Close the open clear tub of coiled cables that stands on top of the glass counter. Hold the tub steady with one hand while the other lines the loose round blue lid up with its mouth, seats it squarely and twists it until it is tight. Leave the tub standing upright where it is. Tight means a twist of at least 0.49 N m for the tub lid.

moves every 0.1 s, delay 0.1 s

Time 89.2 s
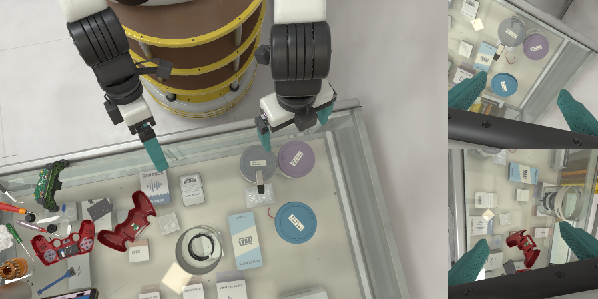C581 R463693279517582445534443426110e421599390 L534682284515597479590495544110e521605386

R509511484493519483500 L500520479495496498500
R508510487494514486500 L500516483496497498500
R507508489495512488500 L500514486497497498500
R507507490496511488500 L500513487497497499500
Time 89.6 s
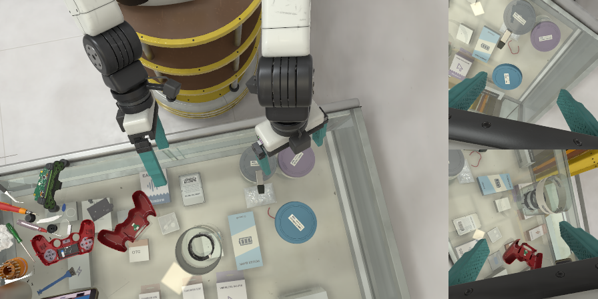C581 R467698272520572434502432427110e427599386 L534691275520595475587495549110e519608379

R507507491497510487500 L501513488497497499500
R505506492497510487500 L501513489497497498500
R503506491496510488500 L500513488497498498500
R505508489495511486500e531507488 L500516486497497498500
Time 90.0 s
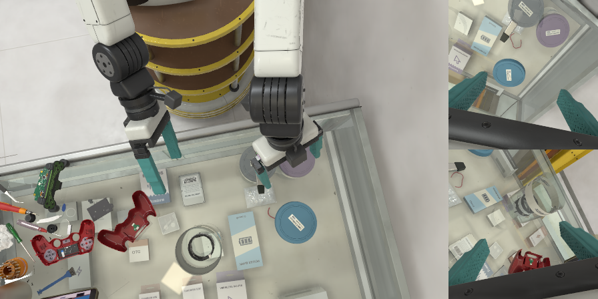C581 R469701267523565427478431431110e441600384 L534697269523593472585495553110e518611374

R507511485495514481500e526510480 L501521484496496498500
R507513483495515477500e522513474 L501525481495495498500
R508515484494514476500e516515469 L500526481495495498500
R508516485494513475500e509517465 L500527482495495497500
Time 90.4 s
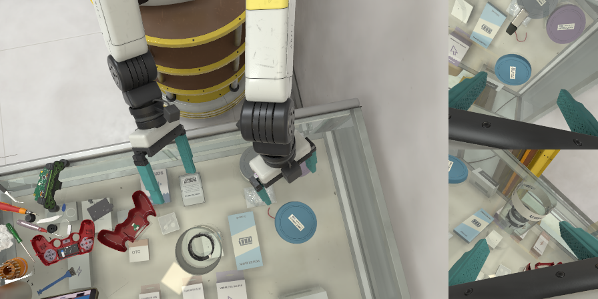C581 R473707260525551418443439445110e450605374 L535708261528591468580496559110e514616366

R508516484495512474500e501519461 L501527484494495497500
R508515485495511474500e492521458 L500526485495496497500
R506513487495510473500e485522458 L500524487495495497500
R504510489495508473500e480524459 L499521489495495498500
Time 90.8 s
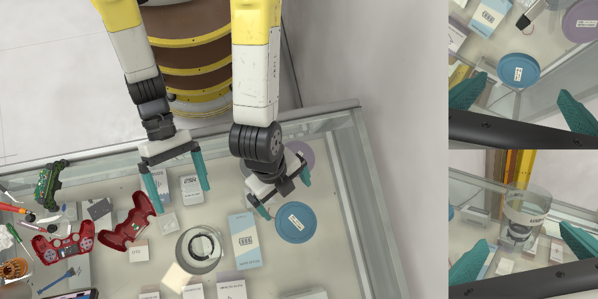C581 R476714253527534410414466462110e447614357 L535720253534587464575498566110e509622358

R504508491495507473500e475525460 L500518493495495498500
R503506493496505476500e475525465 L501514496496496498500
R502504496497503482500e479521473 L500510498497497498500
R501501499498502489500e486515483 L501506499
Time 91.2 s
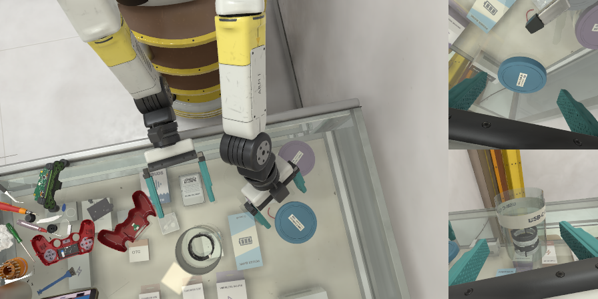C581 R478717249528520406404496471110e437623343 L535727251539584461571500570110e503626354

R501500500 L501502501499500499500
R501500501499499499500 L501499501
hold
R500499501500500500500
